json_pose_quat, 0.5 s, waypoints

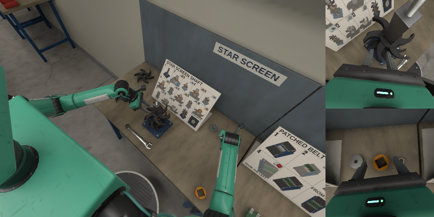R 710 -371 55, 58 -1 -82, -1 -100 0, 80. L 537 111 154, 30 -51 -81, -85 -52 1, 36. Base. Camera 147 -255 956, 46 30 -83, 57 -82 2
{"right": {"position": [0.710, -0.371, 0.055], "rotation": [0.003, 0.953, -0.004, 0.303], "gripper": 0.080}, "left": {"position": [0.537, 0.111, 0.154], "rotation": [0.157, 0.829, -0.465, 0.268], "gripper": 0.036}, "base": [0.000, 0.000, 0.000]}

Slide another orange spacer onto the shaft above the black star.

{"right": {"position": [0.716, -0.372, 0.018], "rotation": [0.005, 0.953, -0.008, 0.301]}, "left": {"position": [0.525, 0.133, 0.187], "rotation": [0.158, 0.829, -0.464, 0.268]}}
